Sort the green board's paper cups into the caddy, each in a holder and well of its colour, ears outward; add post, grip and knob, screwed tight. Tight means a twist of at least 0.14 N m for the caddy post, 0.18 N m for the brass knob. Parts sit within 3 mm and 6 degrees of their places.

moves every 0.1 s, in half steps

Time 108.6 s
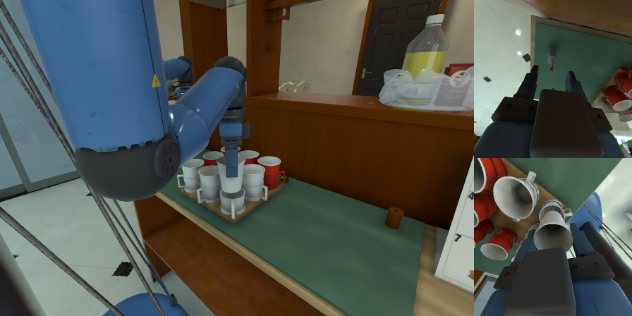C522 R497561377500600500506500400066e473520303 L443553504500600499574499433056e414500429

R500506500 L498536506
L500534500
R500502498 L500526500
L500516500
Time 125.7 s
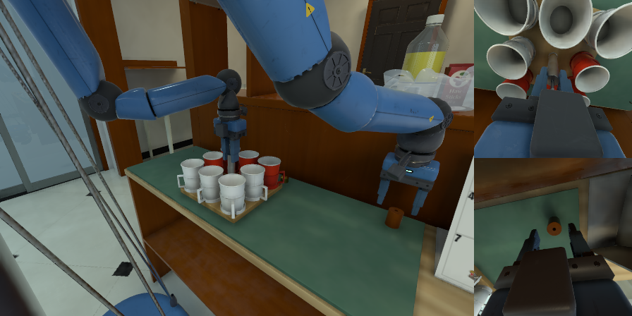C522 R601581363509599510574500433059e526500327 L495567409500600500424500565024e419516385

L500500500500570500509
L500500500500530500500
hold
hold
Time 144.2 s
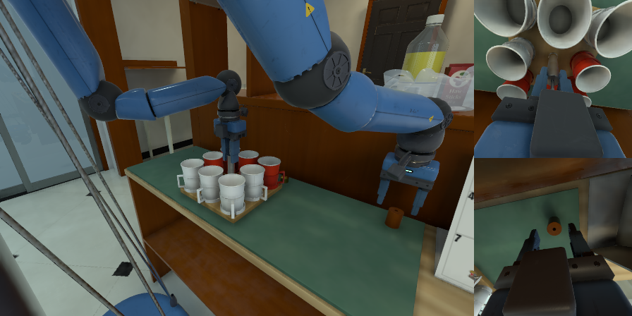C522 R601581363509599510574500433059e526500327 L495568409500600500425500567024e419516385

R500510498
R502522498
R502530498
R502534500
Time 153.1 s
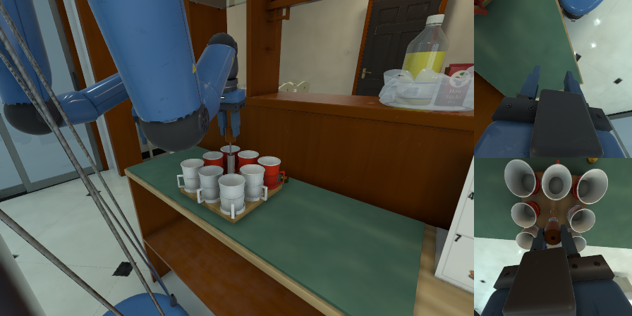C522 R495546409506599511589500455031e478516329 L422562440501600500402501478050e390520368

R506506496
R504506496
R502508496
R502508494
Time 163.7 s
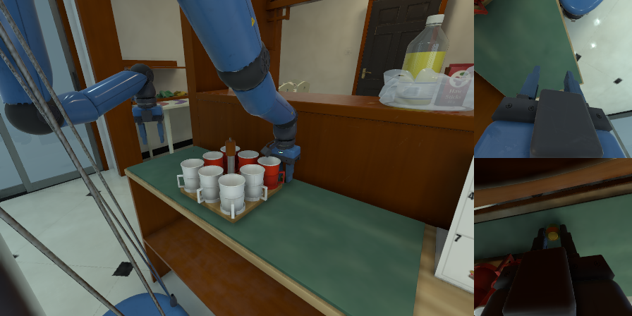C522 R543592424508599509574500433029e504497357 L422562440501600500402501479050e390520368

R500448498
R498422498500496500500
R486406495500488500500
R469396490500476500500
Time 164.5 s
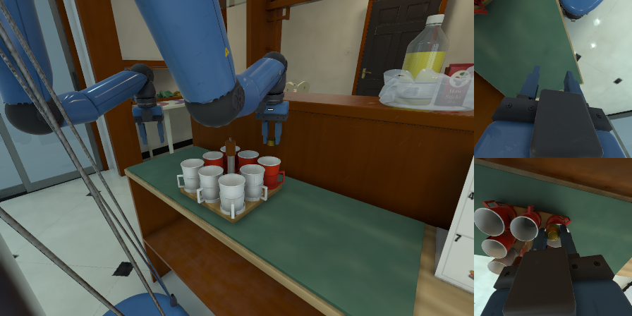C522 R526553419504599512597500474029e491511340 L422562440500600500402501478050e390520368

R388426465500410500500
R392450465502412500500
R406474470502424500500
R421490475502438500500
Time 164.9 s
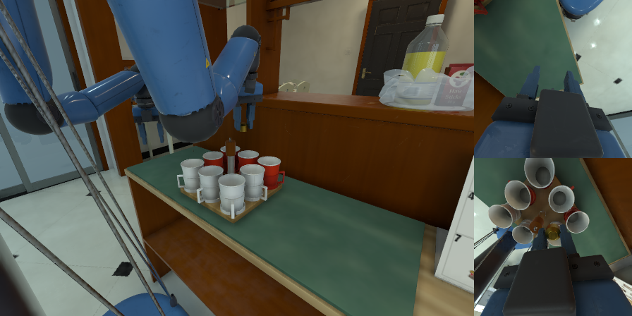C522 R503541411497599514593498536029e483515333 L422562440501600500402501479050e390520368

R447500483500456500500
R468506492500474500500
R484510497498488500500
R496512498
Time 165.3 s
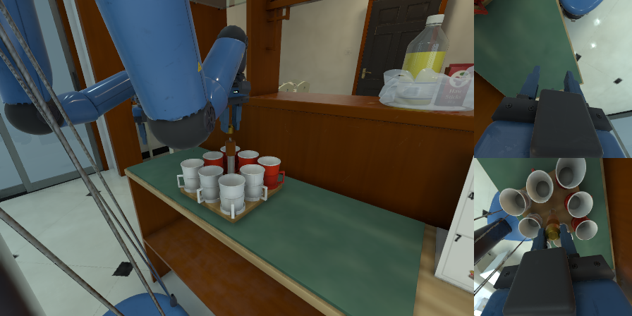C522 R495542409494599512583498556029e480516331 L422562440501600500402501479050e390520368

R500510498496500502500
R500508498
R500504500498500500500
hold
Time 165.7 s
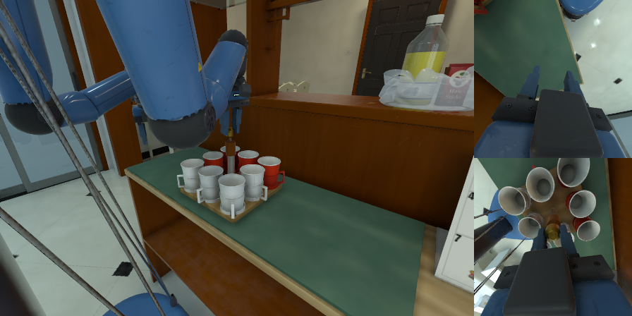C522 R495544408494599510582500557029e480516331 L422562440501600500402501479050e390520368

R500498500
hold
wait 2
R502500500
R502502502
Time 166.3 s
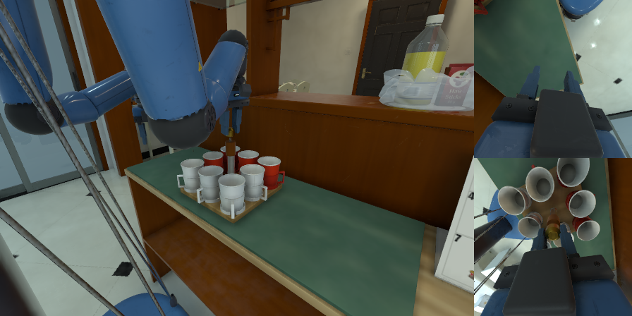C522 R495544409494599510582500557029e481516331 L422562440501600500402501479050e390520368

R502506502
R502508500
R500508500
R500508500
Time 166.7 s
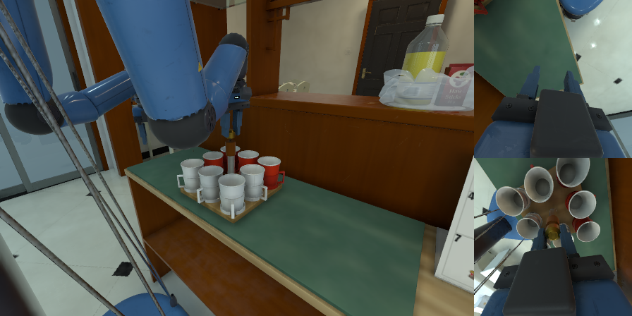C522 R496546409494599510582500557029e481516331 L422562440501600500402501479050e390520368

R500510498
R500512498
R500510500
hold
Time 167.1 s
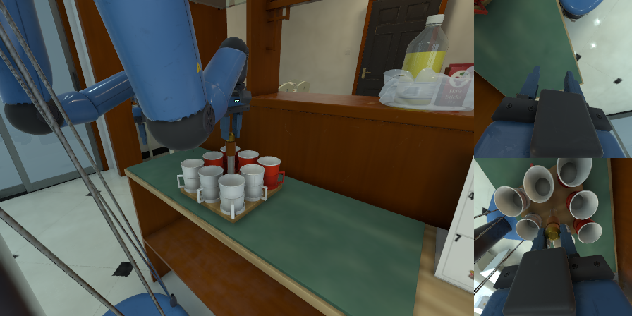C522 R495548409493599510582500557029e480516330 L422562440501600500402501478050e390520368

hold
R500500500500500500514
R502500500500500500509
hold
hold
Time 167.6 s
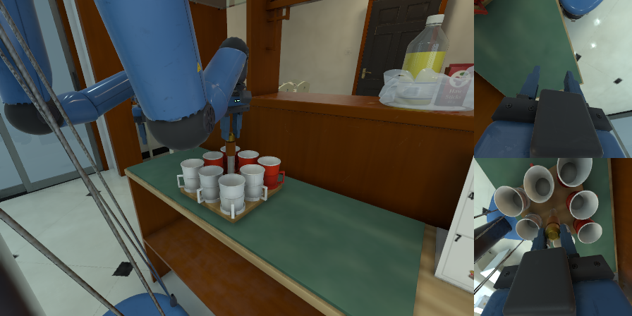C522 R495548409493599510582500557029e480516330 L422562440501600500402501478050e390520368

hold
hold
R498500500498494500500
R498502500494454496500
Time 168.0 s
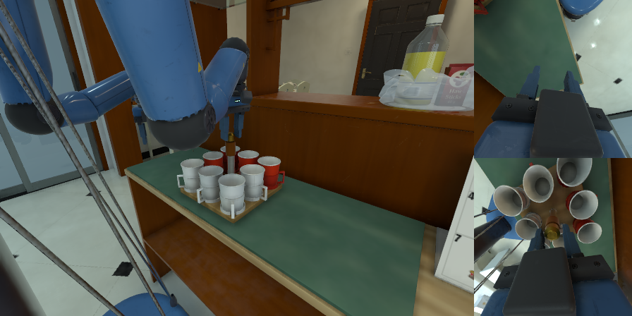C522 R496548409493599509581500558038e480516330 L422562440501600500402501479050e390520368

R498504500493412490500
R500506500493394488500
R500506500495392488500
R500502500498392492500
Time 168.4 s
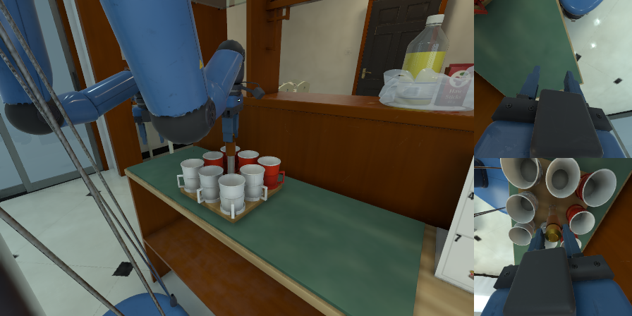C522 R496550409498600501521500598038e480515334 L422562440501600500402501479050e390520368

R500500500500392496500
R500500500500390498500
R500500500500390500500
R500500500500390500500
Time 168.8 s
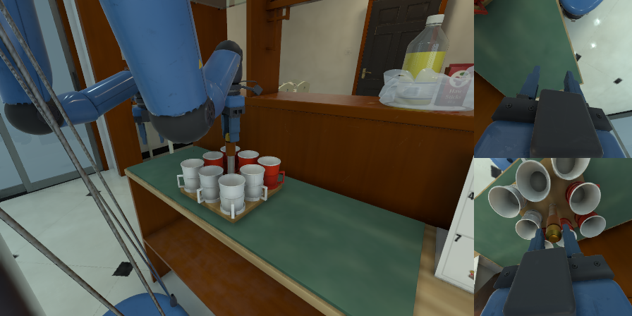C522 R496550409500600500451500587038e480515334 L422562440501600500402501479050e390520368

R500500500500398500488
R498500500500434500500
R498500500500482500500
R500500498500542500500
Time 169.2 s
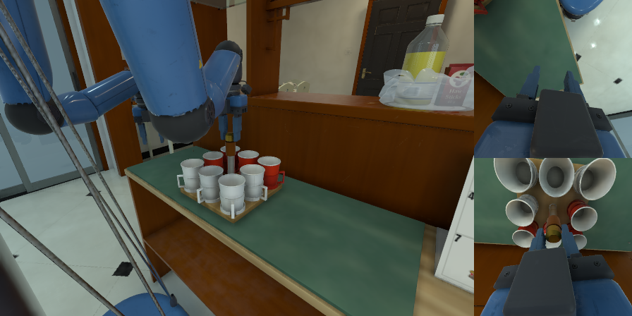C522 R495550409500600500410500544034e480515334 L422562440501600500402501478050e390520368

R502500498500592500500
R500500498500614500500
R500500498500618500497
R500500500500618500497
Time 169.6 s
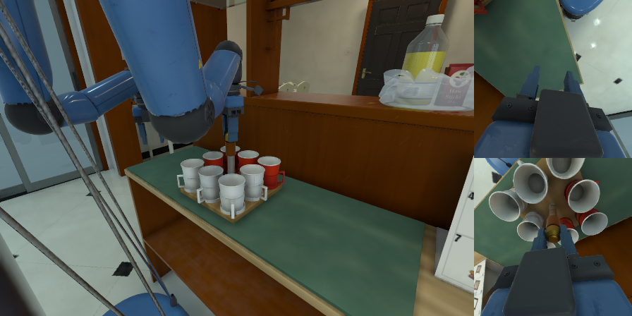C522 R495550409500600500468500595029e480515334 L422562440501600500402501478050e390520368

R500500500500618500497
R500500500500616500497
R500500500500618500500
R502500500500618500500
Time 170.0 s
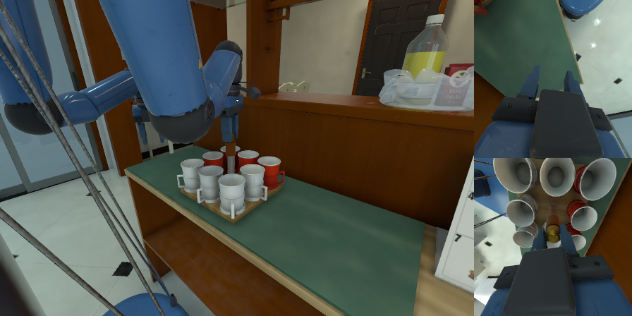C522 R495550409500600500554500584029e480515334 L422562440501600500402501479050e390520368

R502500500500616500500
R500500500500618500500
R502500500500618500500
R502500500500616500500
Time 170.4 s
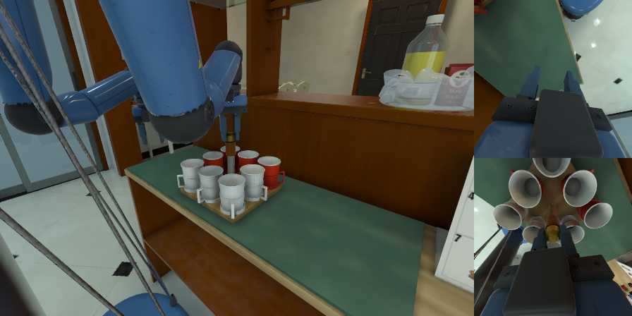C522 R495550409500600500599500511029e480515334 L422562440501600500402501479050e390520368

R502500500500618500500
R502500500500618500500
R502500500500618500500
R502500500500618500500
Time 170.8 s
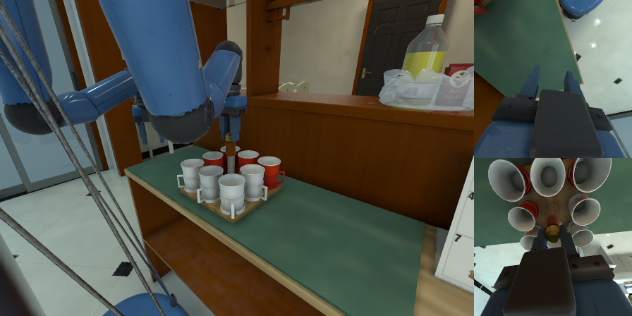C522 R495550409500600500571500430029e480515334 L422562440501600500402501478050e390520368

R502500500500618500500
R502500500500616500500
R502500500500618500500
R502500500500618500500
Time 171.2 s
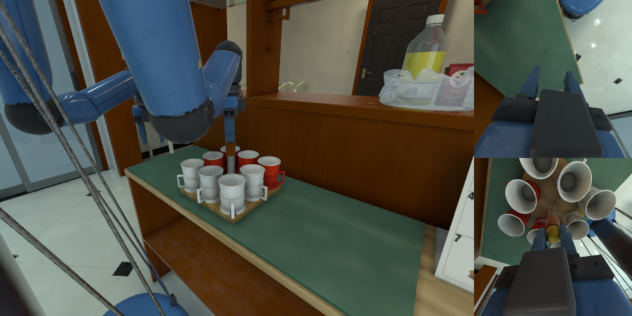C522 R495550409500600500501500400029e480515334 L422562440501600500402501478050e390520368

R502500500500616500500
R502500498500618500500
R502500498500618500500
R502500498500618500500
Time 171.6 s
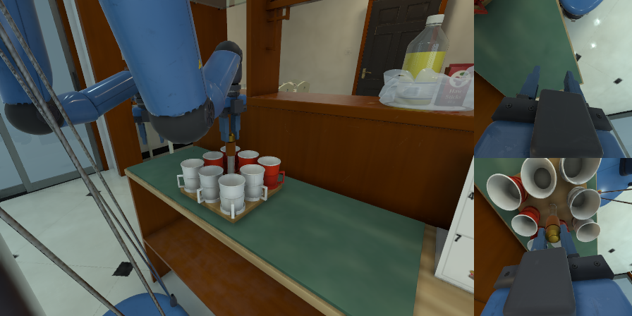C522 R495550409500600500416500446029e480515334 L422562440501600500402501478050e390520368

R502500498498610500509
R502500498498572500500
R502500498500530500500
hold
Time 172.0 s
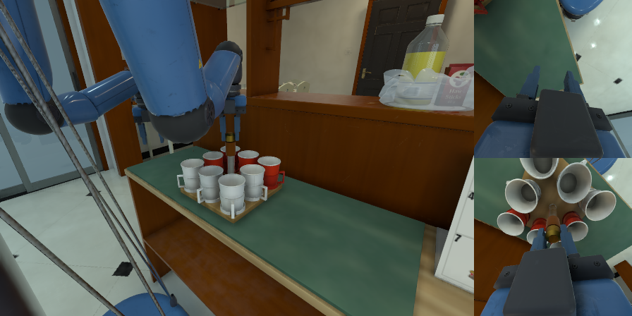C522 R495550409500600500400500498037e480515334 L422562440501600500402501479050e390520368

hold
hold
hold
hold
hold
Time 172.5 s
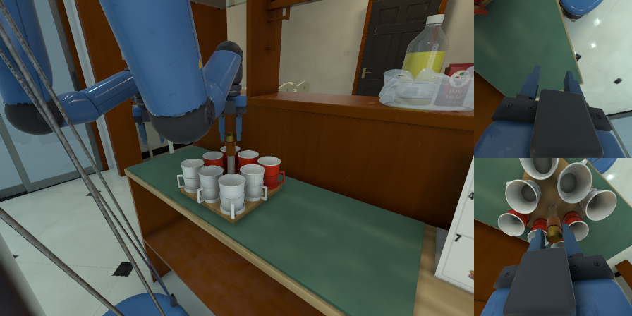C522 R496550409500600500400500498038e480515334 L422562440501600500402501479050e390520368

R500500500500450500500
R498498500500402500500
R498498500500384498500
R498500500500382498500
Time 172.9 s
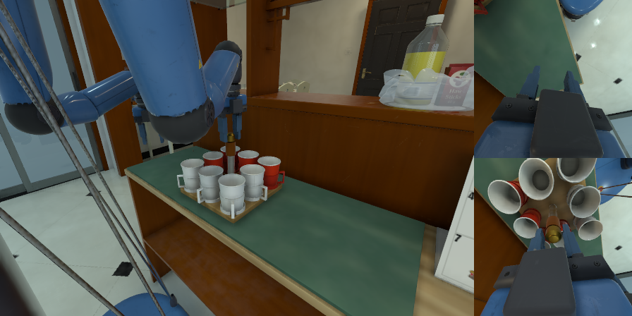C522 R495550409501600500425500434038e480515334 L422562440501600500402501479050e390520368

R500500500500382500500
R500500500500384500500
R500498500500384500500
R500500500498382500500
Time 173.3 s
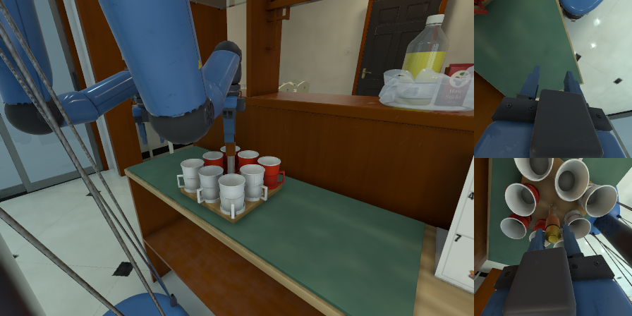C522 R495550409500600500504500400038e480515334 L422562440501600500402501479050e390520368

R500500500498382500500
R500500500500382500500
R500498500500382500500
R500498500500384500500
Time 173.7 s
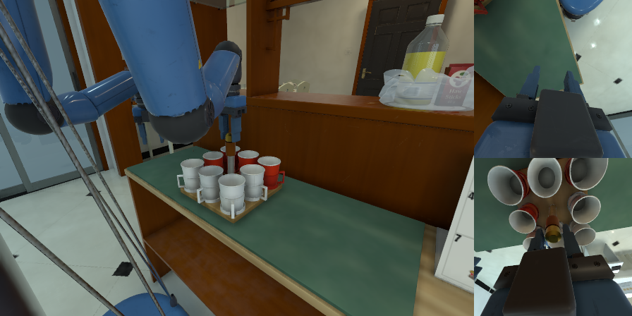C522 R495550409500600500581500441038e480515334 L422562440501600500402501479050e390520368

R500500500500384500500
R500500500498382500500
R500500500498382500500
R500500500500382500500
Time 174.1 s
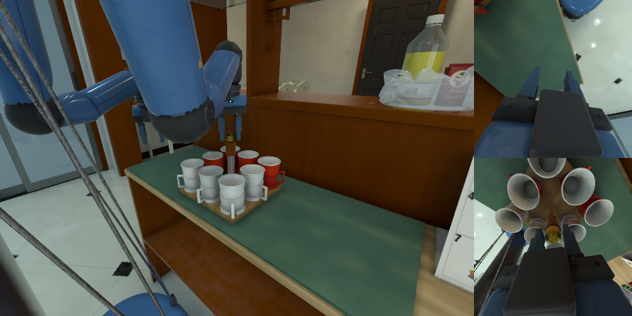C522 R495550409500600500597500526038e480515334 L422562440501600500402501478050e390520368

R500500498500384500500
R500498498500384500500
R500498500500382500500
R500500500500382500500
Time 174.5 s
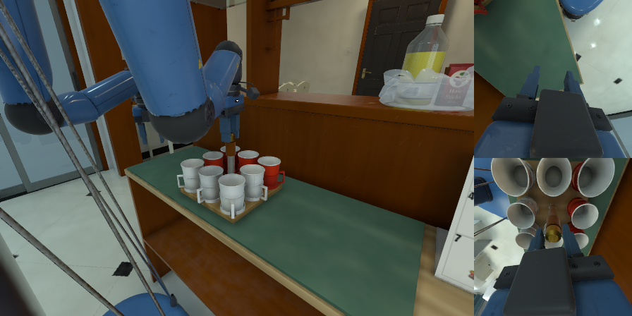C522 R495550409500600500541500591038e480515334 L422562440501600500402501479050e390520368

R500500500500382500500
R500500500500382500500
R500500500500384500500
R500500500500384500500
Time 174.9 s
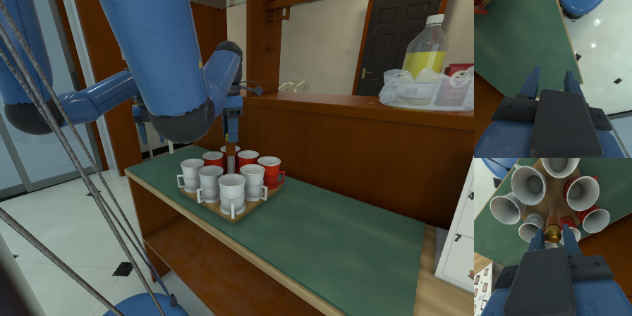C522 R495550409500600500455500589038e480515334 L422562440501600500402501479050e390520368

R500500500500382500500
R498498500500390500488
R498498500500430500500
R500500500500478500500
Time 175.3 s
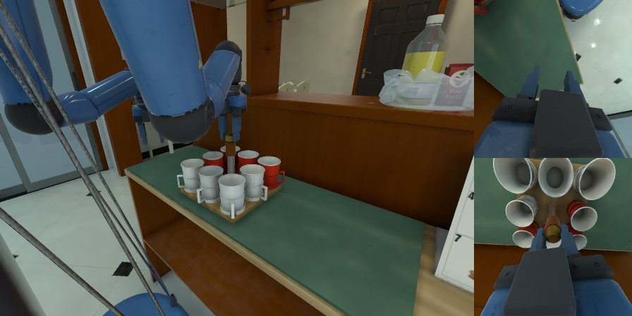C522 R495550409500600500410500544030e480515334 L422562440501600500402501479050e390520368

R500500500500542500500
R500500500500592500500
R500500500500614500500
R500500500500618500496
